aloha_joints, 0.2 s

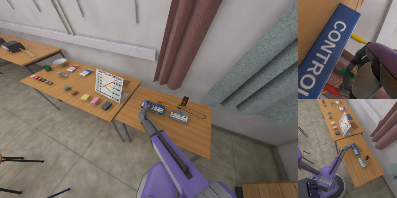R joints -48 63 191 -101 -43 37, 667 437 75, 80 -53 -28, 55 83 1, 0, tips 18 35 104, 19 58 104, 6 34 77, -8 30 70, -17 31 62. Torso joints 709. Base. Head 23 49. Camera 28 203 926, 61 26 -75, 39 -92 0
[-0.844, 1.099, 0.191, -1.765, -0.758, 0.645, 0.00, 0.018, 0.035, 0.104, 0.019, 0.058, 0.104, 0.006, 0.034, 0.077, -0.008, 0.030, 0.070, -0.017, 0.031, 0.062, 0.709, 0.000, 0.000, 0.000, 0.401, 0.849]

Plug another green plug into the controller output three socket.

[-0.844, 1.097, 0.191, -1.767, -0.758, 0.649, 0.00, 0.018, 0.036, 0.103, 0.020, 0.055, 0.103, 0.006, 0.034, 0.078, -0.008, 0.029, 0.068, -0.016, 0.031, 0.063, 0.709, 0.000, 0.000, 0.000, 0.399, 0.849]
